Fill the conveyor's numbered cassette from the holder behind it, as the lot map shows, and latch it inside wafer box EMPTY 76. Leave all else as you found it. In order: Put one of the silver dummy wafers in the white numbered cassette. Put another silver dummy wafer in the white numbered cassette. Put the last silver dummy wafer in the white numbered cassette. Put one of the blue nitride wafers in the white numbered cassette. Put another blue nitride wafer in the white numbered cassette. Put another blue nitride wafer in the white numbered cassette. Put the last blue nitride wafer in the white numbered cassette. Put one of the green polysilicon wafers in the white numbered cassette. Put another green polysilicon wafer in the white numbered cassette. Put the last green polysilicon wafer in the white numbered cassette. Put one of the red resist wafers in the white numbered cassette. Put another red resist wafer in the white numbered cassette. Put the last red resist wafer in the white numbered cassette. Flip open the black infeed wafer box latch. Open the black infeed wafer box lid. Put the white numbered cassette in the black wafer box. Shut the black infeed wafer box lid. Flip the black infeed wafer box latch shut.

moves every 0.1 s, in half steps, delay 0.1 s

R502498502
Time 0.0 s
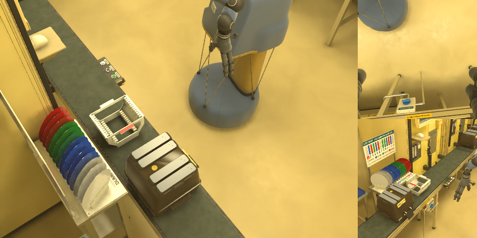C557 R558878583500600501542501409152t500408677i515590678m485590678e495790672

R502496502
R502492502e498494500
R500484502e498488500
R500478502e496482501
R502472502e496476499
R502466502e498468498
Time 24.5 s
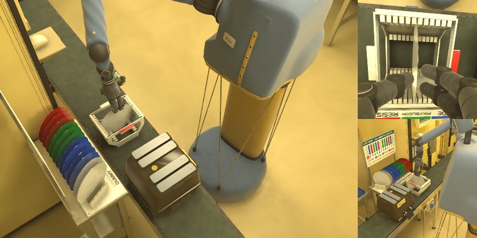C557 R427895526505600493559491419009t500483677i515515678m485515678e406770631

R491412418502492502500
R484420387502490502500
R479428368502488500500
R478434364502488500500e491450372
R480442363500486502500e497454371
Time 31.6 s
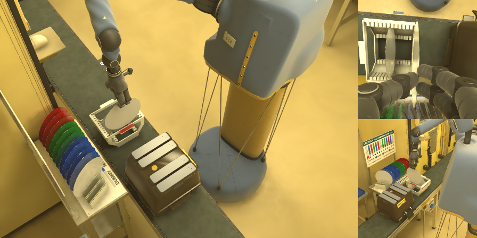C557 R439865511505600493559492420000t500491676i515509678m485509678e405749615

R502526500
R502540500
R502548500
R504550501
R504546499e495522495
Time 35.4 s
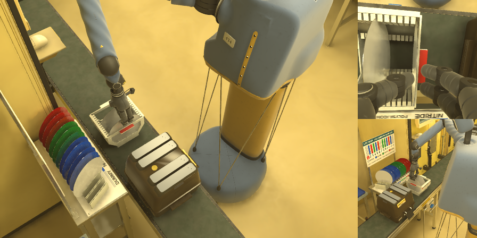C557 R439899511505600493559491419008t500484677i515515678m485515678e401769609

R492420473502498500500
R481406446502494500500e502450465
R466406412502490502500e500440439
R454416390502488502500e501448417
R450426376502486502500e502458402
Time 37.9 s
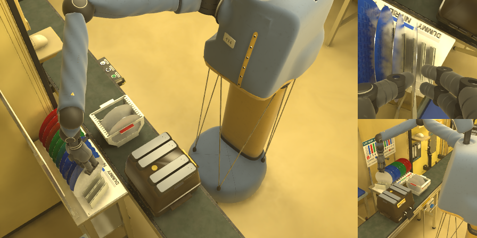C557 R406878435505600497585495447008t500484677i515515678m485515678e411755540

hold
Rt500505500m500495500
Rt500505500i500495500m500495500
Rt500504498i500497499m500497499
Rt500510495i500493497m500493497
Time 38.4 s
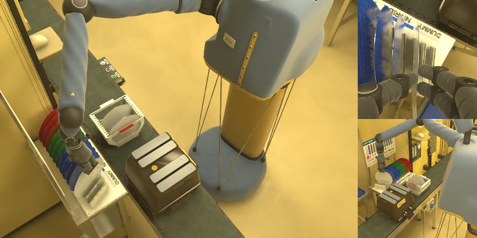C557 R406878435505600497585495447000t500489677i515510678m485510679e411755540

R504488499t500515491i500489494m500488494
R504472499t500516492i500488494m500488494
R504460499498500498500t500516492i500488495m500487494
R502456502m500488495
R502466502
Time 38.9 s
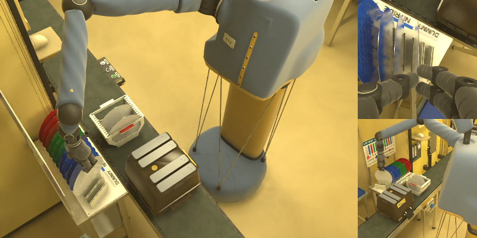C557 R406873434505600496585494447000t500491676i515509677m485508677e411752541

R504482501
R504494499
hold
hold
R505476503500500498500
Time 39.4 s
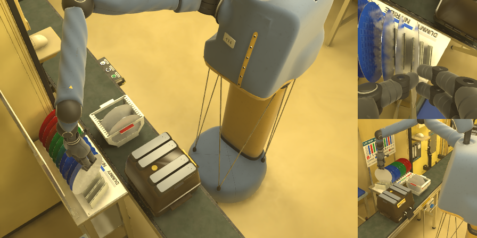C557 R406870434506600496585493447000t500491676i515509677m485508678e411751542

R509450507498502498500
R525424516498504498500e500464524
R545412529500508498500e500456535
R570406541500512498500e497456547
R584410557502514498500e495462559
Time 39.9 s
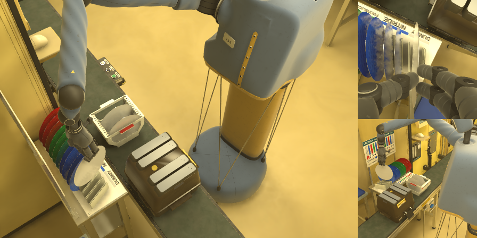C557 R413853439507600495582491444000t500491676i515509677m485508678e411743549

R582416578502516498500e492468574
R566426597502516498500e488474591
R539446615502514498500e485486608
R515466631502514498500e485500622
R496482636502512498500e487512632
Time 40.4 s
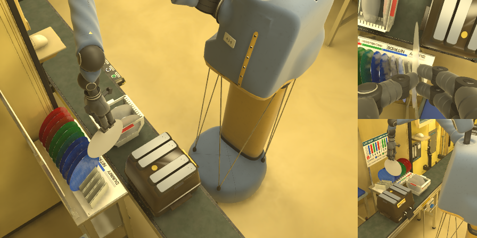C557 R428835464505600493574491433000t500491676i515509677m485508678e408734573

R484490638504510497500e492520635
R480496639504510497500e498526636
R480494639504510497500e504530639
R480494639502508500500e511538640
R481494635502508500500e518540635
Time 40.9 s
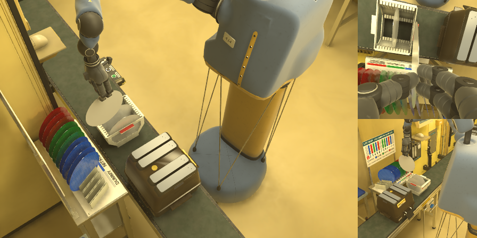C557 R423833501506600493566490426000t500491676i515509677m485508678e407739610

R485496618504508499500e523526616
R487496597504508499500e528508595
R489498585504506499500e530500584
R490510587502506500500e534508588
R488528591502506500500e533528590
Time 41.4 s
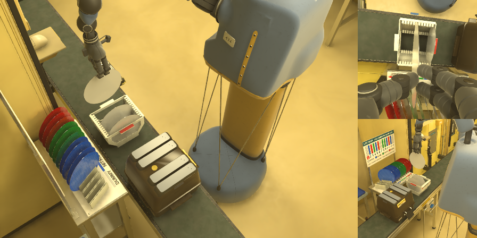C557 R419833529506600493561491422000t500491676i515509677m485508678e414744641

R491556570e521542566
R496582539502502502500e505544532
R498596512502502502500e495538509
R502596502e492534499
R504580499e493528497
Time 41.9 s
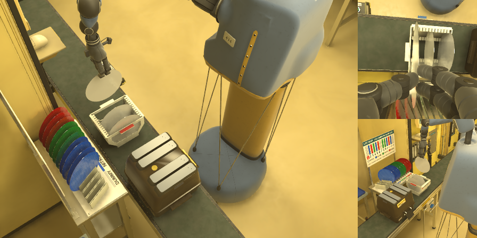C557 R416853542506600493559491420000t500491676i515509677m485508678e418752654

R504558501
R504532501
Rt500515493m500487494
hold
hold
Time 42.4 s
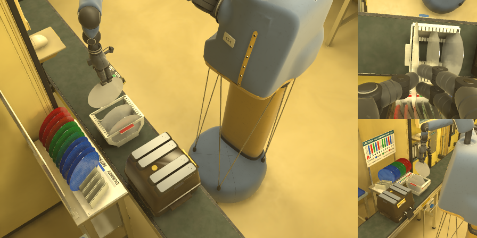C557 R416865542506600494559491420000t500491676i515509677m485508677e416756653

hold
hold
R502500500
R504506501
R504516501e498516502
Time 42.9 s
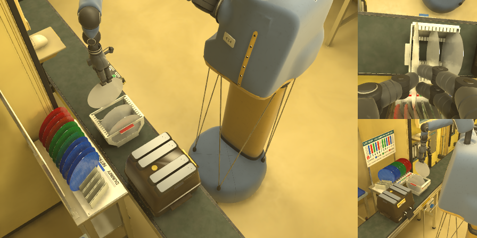C557 R416865542505600493559491420000t500491676i515509677m485508677e416756653

R504526499e496526501
R504540499e494532501
R504548501
R504550501
R504548499e496534501
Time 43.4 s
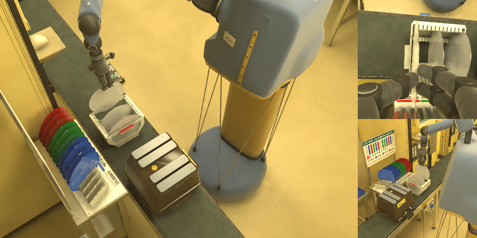C557 R416875542506600494559492420000t500491676i515509677m485508677e415761651

R504538499e498532500
R504530501
R502514500
hold
hold
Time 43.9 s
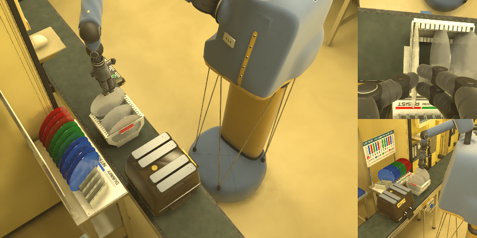C557 R416884542506600494559492420000t500491676i515509677m485508677e414766650

hold
R504514501i500487494e500516500
R502532502e498528498
R502544502e496528501
R502546500e496528499
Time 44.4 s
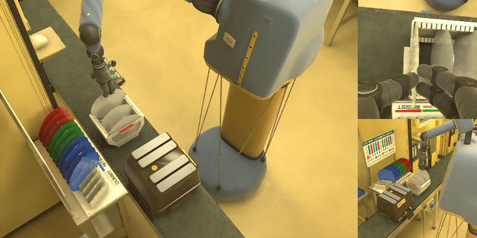C557 R416889542506600494559492420000t500491676i515508677m485508677e413768649

R504542499e498530498
R504534499e500530500
R504518499
R504506499
R504502501
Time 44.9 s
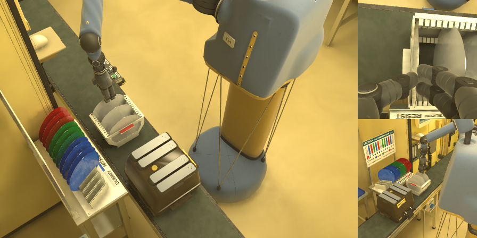C557 R416899542506600494559491420000t500491676i515508677m485508677e412774648

hold
hold
R502496500
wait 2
Rt500507497i500493497m500493497
Rt500501500i500499500m500499500
Rt500499500i500502500m500502500
Rt500498500i500503500m500503500
